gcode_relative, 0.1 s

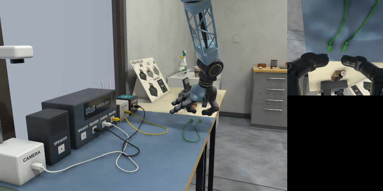R 466 -484 47, 8 -48 -87, 99 -6 13, 23, tips 0 -24 158, 30 125 157, 0 22 160, -30 123 159. Camera 603 678 382, 11 -97 -21, -99 -11 -1

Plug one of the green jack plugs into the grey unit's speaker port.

G91 G1 X-2.5 Y-1.5 Z-1.7 A-0.1 B0.4 C-0.2 S23.0
